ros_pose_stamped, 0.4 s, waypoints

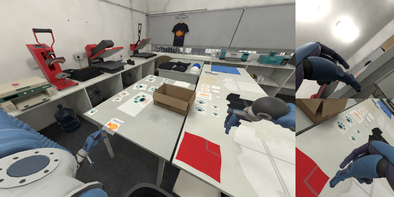R 620 -158 202, -9 8 -99, 99 9 -9, 17, tips 17 18 144, 15 67 142, 6 33 80, -9 31 70. L 340 587 -5, 97 -1 -26, -26 0 -97, 24, tips 16 -13 145, 15 -70 142, 6 -35 80, -9 -32 71. Camera 78 48 648, 73 41 -54, 49 -87 0
right_pose: {position: {x: 0.6201, y: -0.1581, z: 0.2017}, orientation: {x: -0.675, y: -0.735, z: 0.000, w: 0.063}}
right_gripper: {position: 0.0167}
right_thumb: {thumb_x: 0.0169, thumb_y: 0.0184, thumb_z: 0.1445}
right_index: {index_x: 0.0151, index_y: 0.0668, index_z: 0.1421}
right_middle: {middle_x: 0.0063, middle_y: 0.0334, middle_z: 0.0803}
right_ring: {ring_x: -0.0087, ring_y: 0.0311, ring_z: 0.0704}
left_pose: {position: {x: 0.3405, y: 0.5875, z: -0.0048}, orientation: {x: -0.559, y: 0.562, z: -0.433, w: 0.429}}
left_gripper: {position: 0.0244}
left_thumb: {thumb_x: 0.0163, thumb_y: -0.0128, thumb_z: 0.1447}
left_index: {index_x: 0.0153, index_y: -0.0697, index_z: 0.1422}
left_middle: {middle_x: 0.0062, middle_y: -0.0346, middle_z: 0.0803}
left_ring: {ring_x: -0.0086, ring_y: -0.0318, ring_z: 0.0707}

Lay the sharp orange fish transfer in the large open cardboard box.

right_pose: {position: {x: 0.6183, y: -0.1598, z: 0.2026}, orientation: {x: -0.676, y: -0.734, z: -0.001, w: 0.063}}
right_gripper: {position: 0.0184}
right_thumb: {thumb_x: 0.0150, thumb_y: 0.0157, thumb_z: 0.1439}
right_index: {index_x: 0.0150, index_y: 0.0667, index_z: 0.1427}
right_middle: {middle_x: 0.0066, middle_y: 0.0347, middle_z: 0.0808}
right_ring: {ring_x: -0.0087, ring_y: 0.0311, ring_z: 0.0705}
left_pose: {position: {x: 0.3426, y: 0.5864, z: -0.0101}, orientation: {x: -0.549, y: 0.549, z: -0.447, w: 0.445}}
left_thumb: {thumb_x: 0.0150, thumb_y: -0.0128, thumb_z: 0.1446}
left_index: {index_x: 0.0153, index_y: -0.0698, index_z: 0.1422}
left_middle: {middle_x: 0.0070, middle_y: -0.0347, middle_z: 0.0804}
